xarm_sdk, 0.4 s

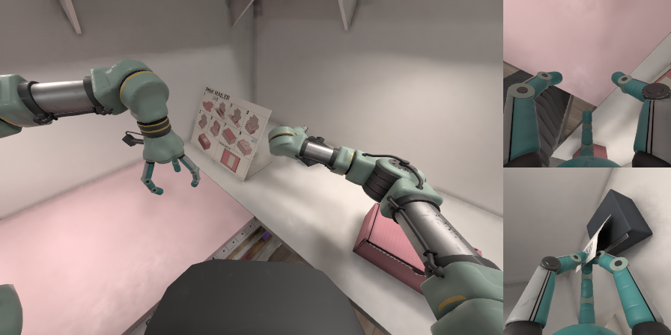R 727 -175 140, 79 -46 -42, -23 41 -88, 0, tips 0 -9 146, 6 2 145, -5 3 146. L 427 226 180, -2 0 -100, 94 35 -1, 84, tips 0 49 146, 43 -25 147, -43 -25 146. Base. Camera 110 5 518, 74 3 -67, 5 -100 0
right.set_servo_cartesian([727.1, -174.6, 139.6, -115.2, 12.7, -126.0])
right.set_gripper_position(0)
right.move_thumb(0.0, -9.4, 146.0)
right.move_index(5.5, 1.8, 145.0)
right.move_middle(-5.3, 2.7, 146.5)
left.set_servo_cartesian([427.5, 225.7, 180.5, -179.2, -0.4, 110.2])
left.set_gripper_position(500)
left.move_thumb(0.0, 49.5, 146.4)
left.move_index(43.0, -25.2, 146.6)
left.move_middle(-43.3, -25.0, 146.3)
base.move(0.0, 0.0, 0.0)

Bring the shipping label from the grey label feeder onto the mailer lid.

right.set_servo_cartesian([716.0, -173.6, 192.7, -115.2, 12.6, -126.1])
right.set_gripper_position(9)
right.move_thumb(0.0, 2.7, 139.6)
right.move_index(-8.8, -5.5, 135.8)
right.move_middle(11.6, -6.3, 134.4)
left.set_servo_cartesian([427.7, 225.5, 180.2, -179.2, -0.5, 110.2])
left.set_gripper_position(502)
left.move_thumb(0.0, 48.9, 146.4)
left.move_index(42.8, -24.9, 146.6)
left.move_middle(-43.0, -24.8, 146.3)
